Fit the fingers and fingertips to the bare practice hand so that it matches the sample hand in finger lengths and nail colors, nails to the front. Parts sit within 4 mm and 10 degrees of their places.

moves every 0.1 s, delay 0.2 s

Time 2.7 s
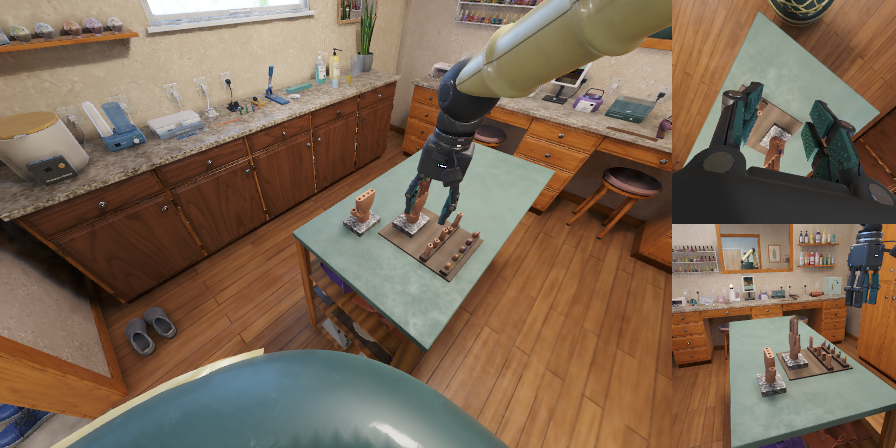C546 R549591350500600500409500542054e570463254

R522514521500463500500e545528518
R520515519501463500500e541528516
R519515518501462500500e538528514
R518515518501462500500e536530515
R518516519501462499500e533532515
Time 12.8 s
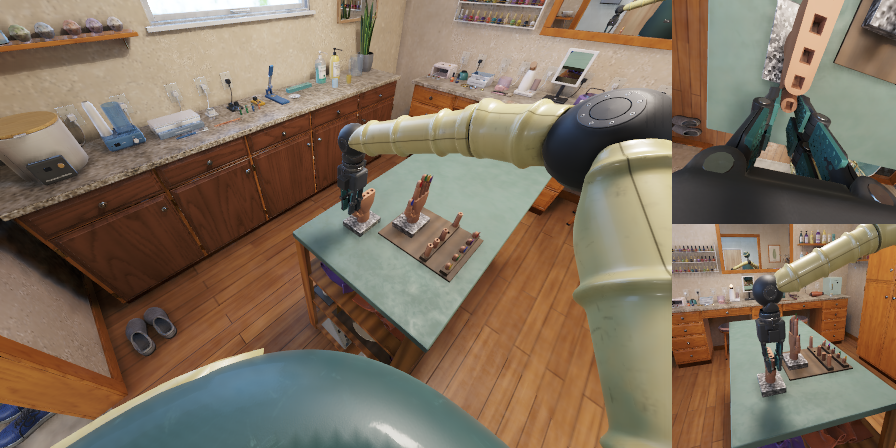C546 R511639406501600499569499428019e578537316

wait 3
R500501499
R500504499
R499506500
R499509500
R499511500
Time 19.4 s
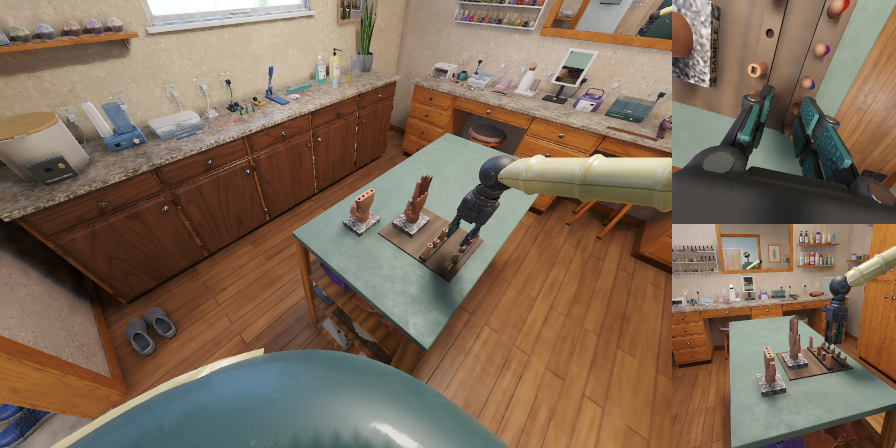C546 R597646377496600504569506428034e639534275

R506514499500500500500
R501507501
hold
hold
hold
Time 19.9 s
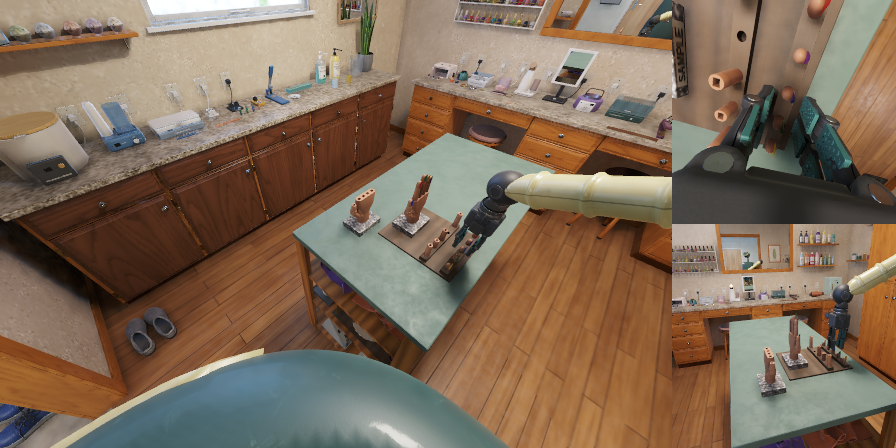C546 R602653375495600505569507428034e642539273

R500507500
R500514500e502510502
R500517500
R499515500
R499511501
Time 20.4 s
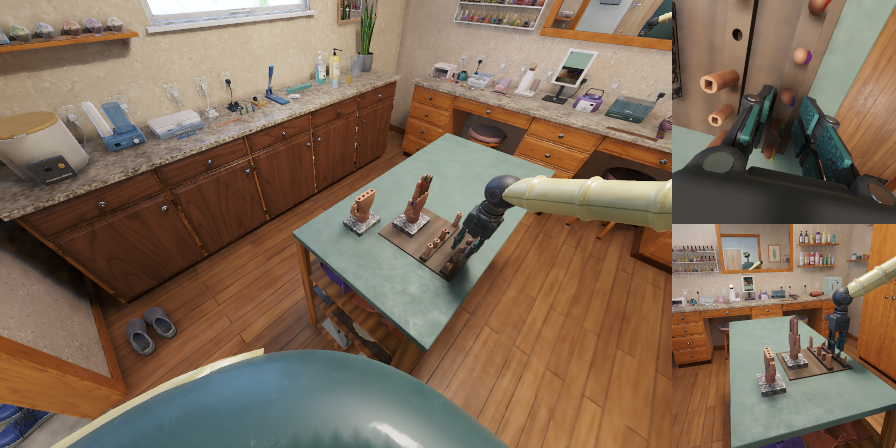C546 R602657375495600505569506428034e642541274

R499507501
hold
hold
R499499500500500500475
hold
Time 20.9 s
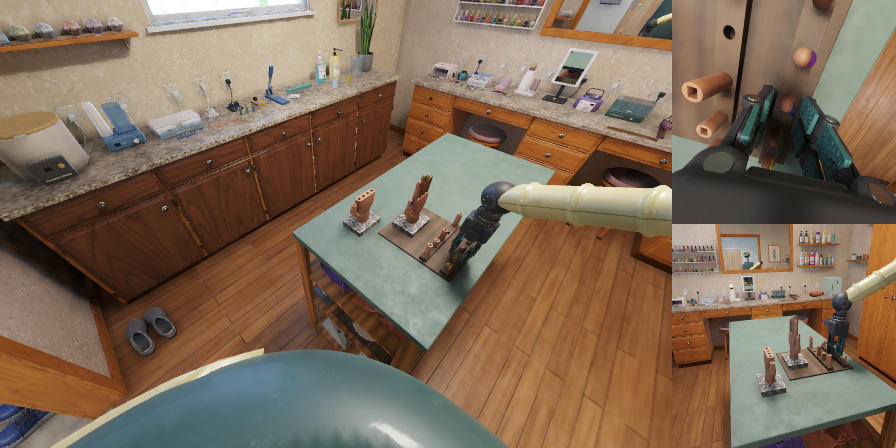C546 R602662376495600505569507428034e642544276

hold
R500500500
hold
hold
R500492500
R499484500
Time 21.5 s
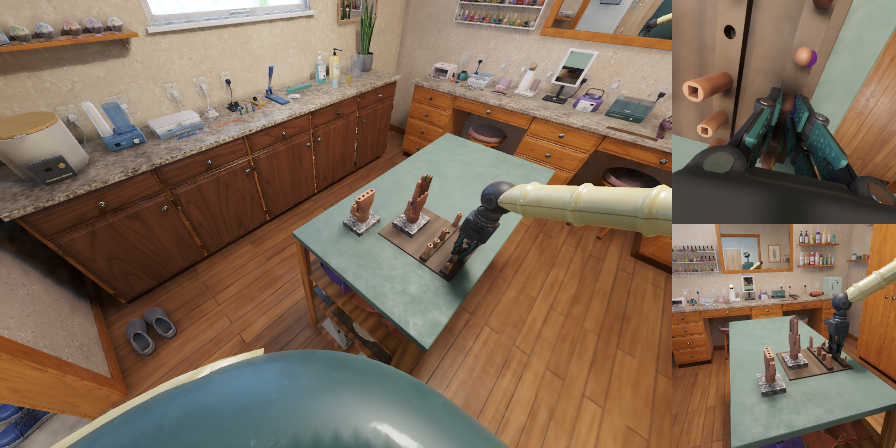C546 R602662376495600505569507428016e642544276

R496474500e500487494
R492468501e498484494
R482462506e492480500
R468462510e485480508
R454465515e477480517
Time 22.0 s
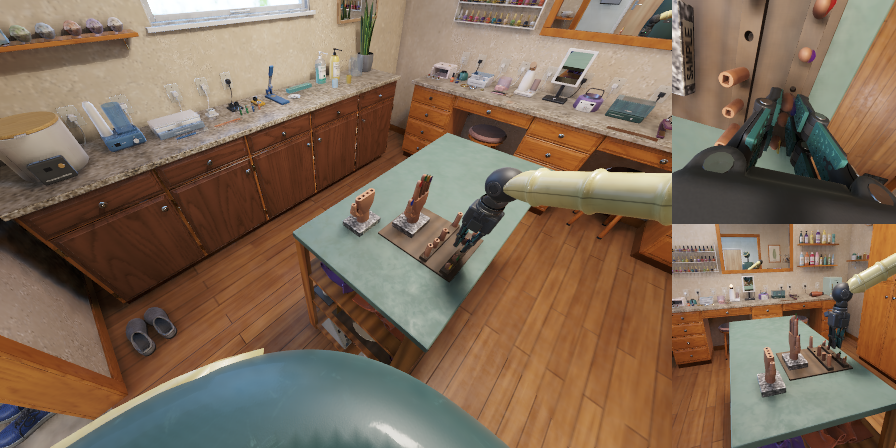C546 R598647377495600505569507428016e640536274

R445470517e471482522
R442473520e468485525
R440476520e466489527
R439481522e463492529
R438484524e461496530
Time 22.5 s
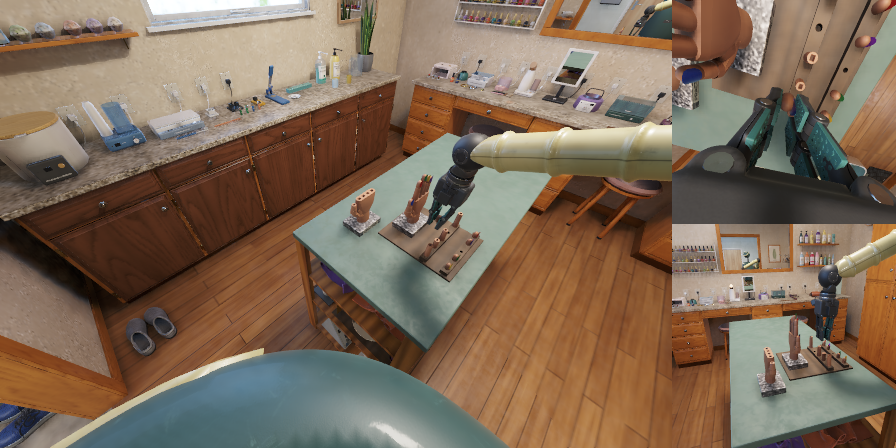C546 R573632385496600504569506428016e629528283

R440487523e460498529
R440489521e459499527
R440492520e458501526
R439494519e457502525
R445499517e460505523
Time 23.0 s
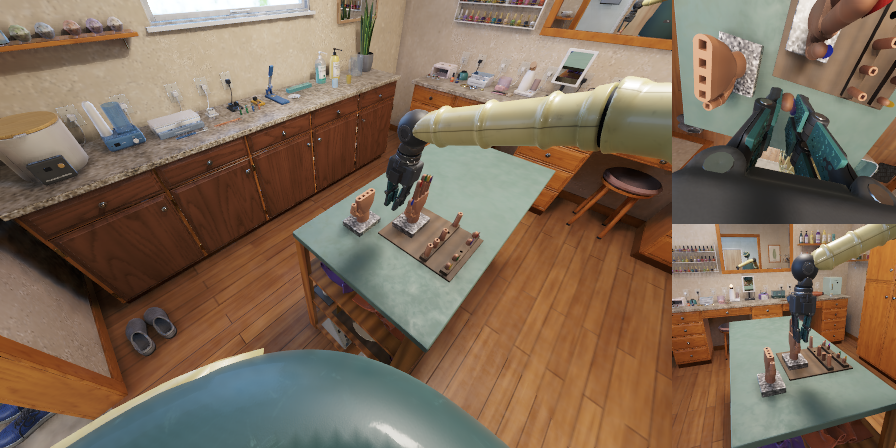C546 R537624398495600504569506428016e603526302

R451505515e464509520
R461511512e470511517
R471514509e478511513
R484513505
R494512502
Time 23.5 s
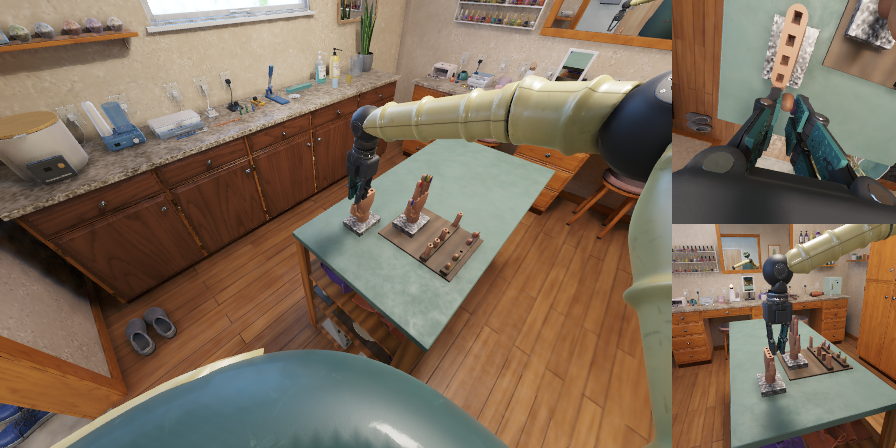C546 R513628405496600504569506428016e584531312

R499507500
hold
hold
hold
hold
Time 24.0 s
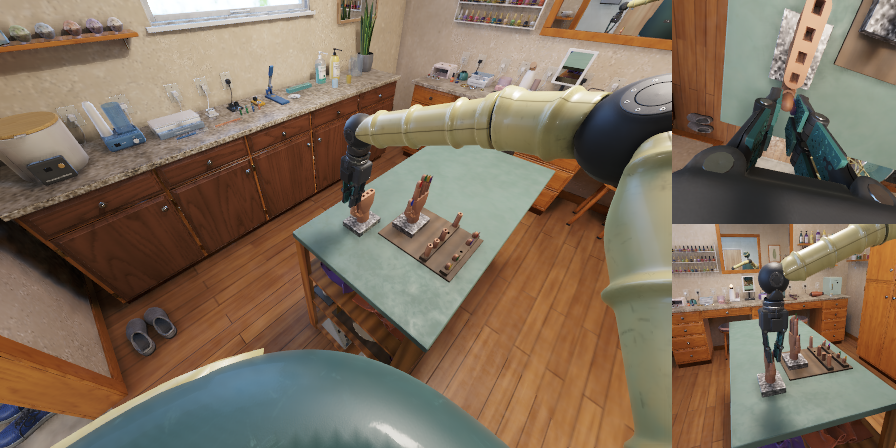C546 R512631406495600505569507428016e583533313

R500501499
R500502499
R500504499
R500505499
R499506499
R499506500
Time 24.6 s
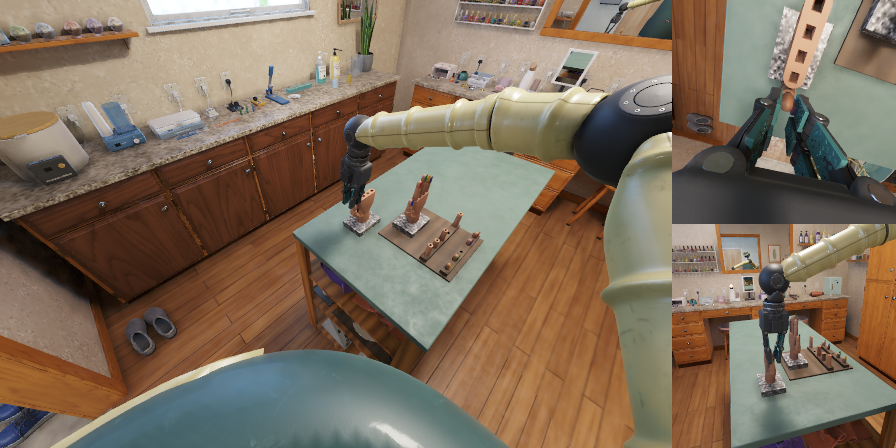C546 R512633406495600504569506428016e583533313

R500506500
R501505501
R501505501
R500504500
hold
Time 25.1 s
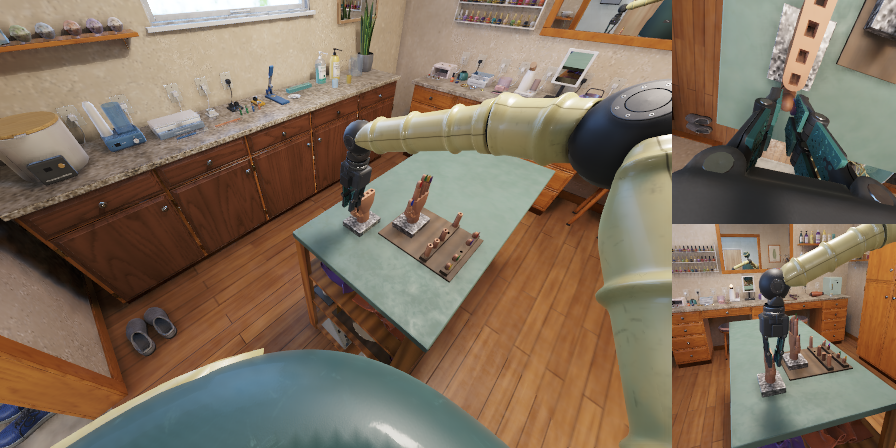C546 R512636406495600504569507428016e583534314

hold
R501502500500500501518
R501500500
hold
hold
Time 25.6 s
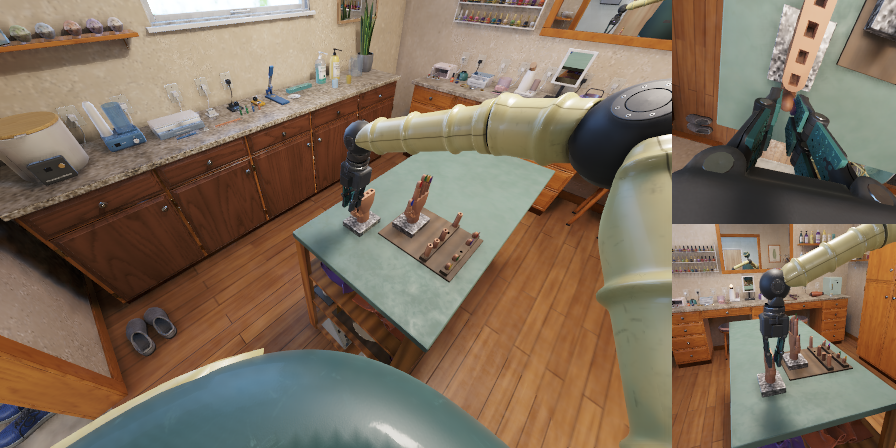C546 R512636406495600505569507428021e583534314

hold
hold
hold
R500490500
R500480499
R504474498e505489494
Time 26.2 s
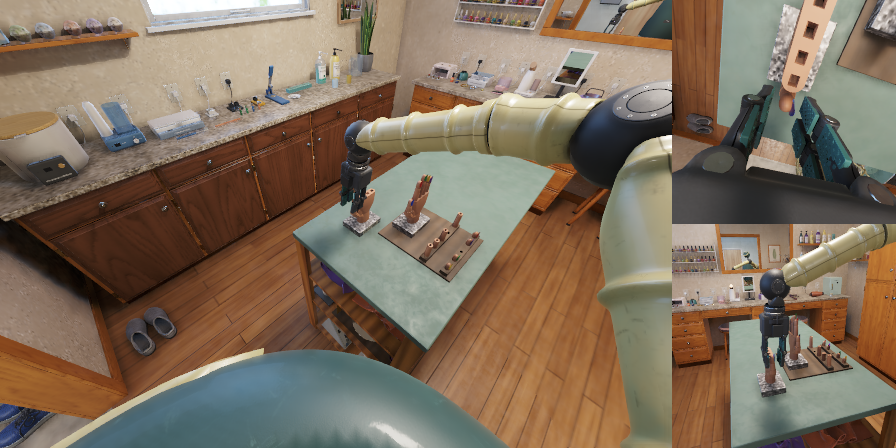C546 R512636406495600505569507428034e583534314

R510475496e510489492
R523479493499500499500e518488488
R537485488
R548492482
R557498478498500499500
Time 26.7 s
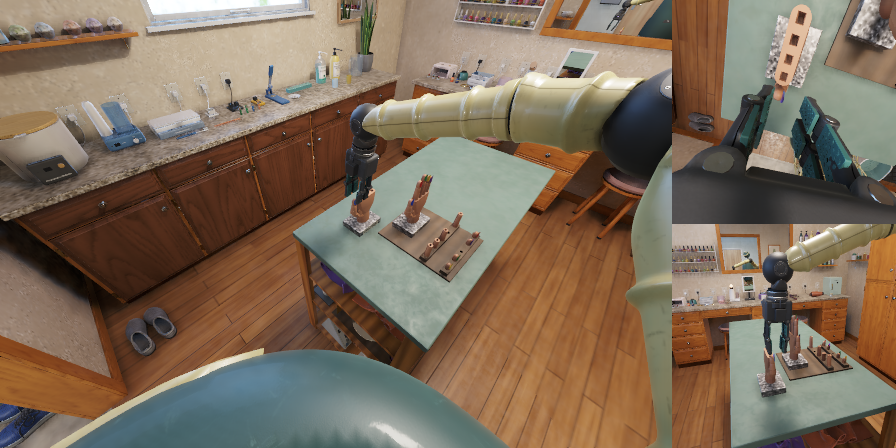C546 R519623403496600505569506428034e591526308

R561504478e542496475
R561508480498500498500e542502476
R560514480498500498500
R557518481498500498500
R556524481
